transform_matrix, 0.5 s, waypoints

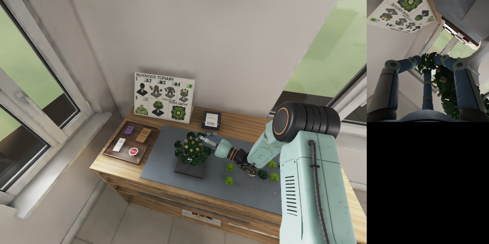R 507 251 944, 36 93 -6, -93 36 -9, 30, tips 0 -24 147, 19 10 147, -20 11 146. Base. Head 15 48. Camera 44 230 1573, 65 17 -74, 26 -97 0
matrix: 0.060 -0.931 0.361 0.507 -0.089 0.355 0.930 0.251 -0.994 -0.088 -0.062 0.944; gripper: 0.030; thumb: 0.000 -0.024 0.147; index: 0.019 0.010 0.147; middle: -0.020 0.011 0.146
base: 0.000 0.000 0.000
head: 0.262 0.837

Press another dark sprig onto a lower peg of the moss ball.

matrix: 0.060 -0.931 0.361 0.504 -0.089 0.355 0.931 0.252 -0.994 -0.088 -0.061 0.944; gripper: 0.015; thumb: 0.000 -0.016 0.144; index: 0.014 0.004 0.144; middle: -0.016 0.006 0.144
